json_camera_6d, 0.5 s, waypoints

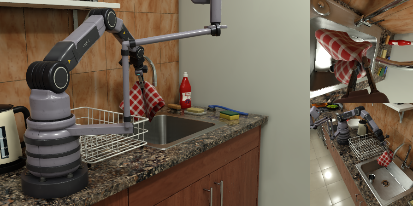R -59 -91 1730, 13 68 72, 13 -73 67, 6. Camera 1381, -2 -98 -19
{"arm": {"position": [-0.059, -0.091, 1.730], "rotation": [-0.983, -0.011, 0.186, 0.134, -0.733, 0.667], "gripper": 0.006}}

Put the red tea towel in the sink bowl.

{"arm": {"position": [-0.062, 0.111, 1.770], "rotation": [-0.985, -0.014, 0.175, 0.143, -0.641, 0.754], "gripper": 0.006}}
